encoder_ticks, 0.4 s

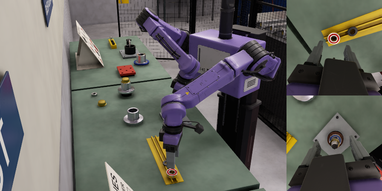R joints 127 11 65 121 83 91 -50, 344 -30 93, 15 -26 -95, -86 -51 0, 80. L joints 123 19 25 66 -14 -77 -18, 625 265 82, 0 0 -100, -81 -58 0, 58. Torso joints 716. Base. Camera 1215 911 766, -53 -73 -44, -80 60 -4
3496,2170,2792,3420,2988,3078,1479,80,3446,2268,2335,2804,1893,1175,1846,58,716,0,0,2048

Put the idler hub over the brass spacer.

3548,2274,2800,3398,3031,3124,1330,80,3444,2266,2336,2802,1894,1173,1847,58,716,0,0,2048
